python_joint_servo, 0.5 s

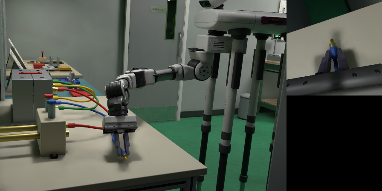R joints -14 82 -84 67 -83 58 -27, 646 603 879, -13 60 -79, 98 21 0, 18. Torso joints 611. Base. Camera 699 1576 1281, -11 -97 -21, -99 10 6
arm.servo_j([-0.245, 1.436, -1.466, 1.161, -1.455, 1.004, -0.464])
arm.gripper.move(0.018)
torso.move(0.611)
base.move(0.000, 0.000, 0.000)

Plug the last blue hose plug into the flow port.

arm.servo_j([-0.100, 1.568, -1.564, 1.467, -1.819, 0.959, 0.413])
arm.gripper.move(0.000)
torso.move(0.616)
